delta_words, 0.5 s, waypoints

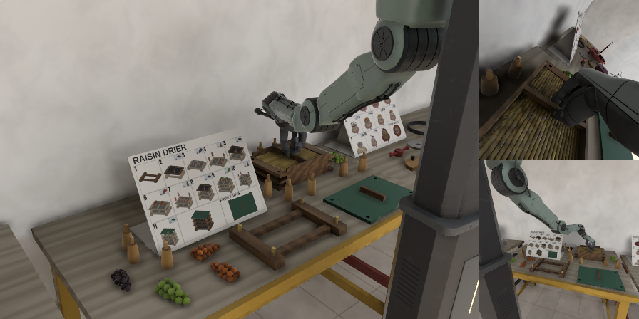R 212 696 1630, 0 100 0, 77 0 63, 7, tips 20 42 148, 31 67 150, 7 68 150, -14 49 71. Base. Camera 782, 0 41 91, 100 -1 0

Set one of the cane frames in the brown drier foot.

R up 45 near 1 tipaway 0 close 7t502517494i498491497m500493497r500503496
